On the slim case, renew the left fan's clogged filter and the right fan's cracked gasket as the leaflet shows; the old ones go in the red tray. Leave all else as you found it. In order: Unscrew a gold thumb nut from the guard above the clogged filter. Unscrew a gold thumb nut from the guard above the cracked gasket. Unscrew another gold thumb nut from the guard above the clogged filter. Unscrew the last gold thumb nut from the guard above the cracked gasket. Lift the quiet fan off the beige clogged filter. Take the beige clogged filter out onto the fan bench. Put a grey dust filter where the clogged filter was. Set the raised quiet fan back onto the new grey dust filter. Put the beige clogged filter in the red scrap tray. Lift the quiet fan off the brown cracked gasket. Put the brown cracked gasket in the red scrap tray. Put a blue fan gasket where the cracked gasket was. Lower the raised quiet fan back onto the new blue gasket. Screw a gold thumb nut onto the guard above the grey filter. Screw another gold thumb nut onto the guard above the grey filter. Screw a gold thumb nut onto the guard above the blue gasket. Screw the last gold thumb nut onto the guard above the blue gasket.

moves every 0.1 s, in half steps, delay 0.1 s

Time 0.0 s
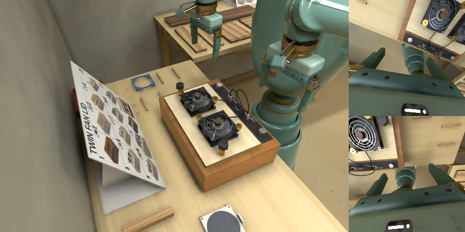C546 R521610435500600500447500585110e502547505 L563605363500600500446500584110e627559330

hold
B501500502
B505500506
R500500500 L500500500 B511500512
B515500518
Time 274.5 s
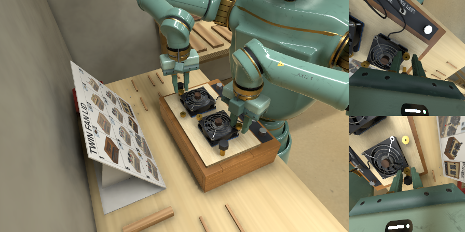C546 R499626401500600500410500457024e472573468 L540629360500600500579500439027e602575322

R501500502500390500500 L498500501500412500500
R501500502498390501500 L500500500500410500500
R501498502498390501500 L501498502500410500500
R503498500500390500500e495544486 L501498502500410500500
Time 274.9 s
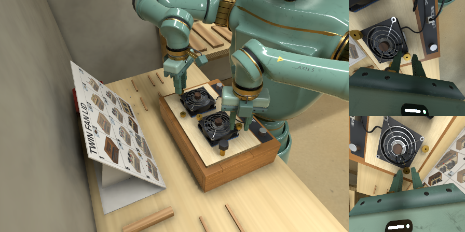C546 R499626401500600500472500404024e470581467 L539630360500600500600500503027e602568324

R503500500501390502500 L502500499500410500500
R501500502500390500500 L502500499500410500500
R501500502500390500500 L501498502500412500500
R501500502500390500500 L501498502501412502500
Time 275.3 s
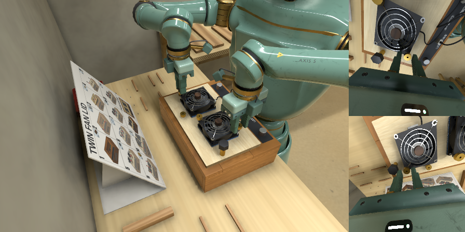C546 R499626401500600500554500416024e469590464 L539630359500600499575501566027e603560328

R500500500500390500500e500516494 L500498500501412502500
R500500500498390501500e500504500 L502498499500412500500
R500498500498390501500e500498500 L500498500500410500500
R500498500500390500500e500500500 L501500502500410500500
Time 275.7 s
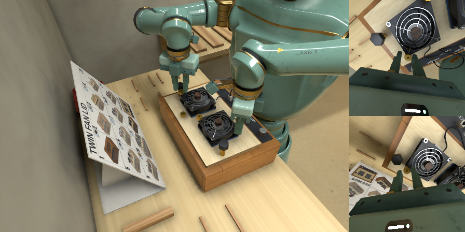C546 R499626401500600500599500484024e469592464 L539630359500600499517501598027e603553332

R500500500500390500500e500500500 L500500500500410500500e498480515
R501500502500388500500 L501498502500410500500e500496503
R501500502500398500500e502522493 L501498502500410500500e500504497
R500502500500436500500 L501498502501410502500e502502499
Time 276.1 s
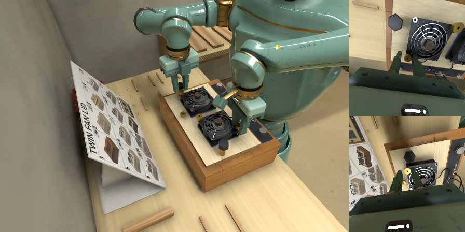C546 R499626401500600500578500562024e469595463 L539630359500600499451501587027e603550334

R501506502500478500500 L501500502501410502500e501498502
R501514502 L501500502500410500500e498496504
R503518500 L500498500500418500500e498500501
R503512500 L500498500500450500500
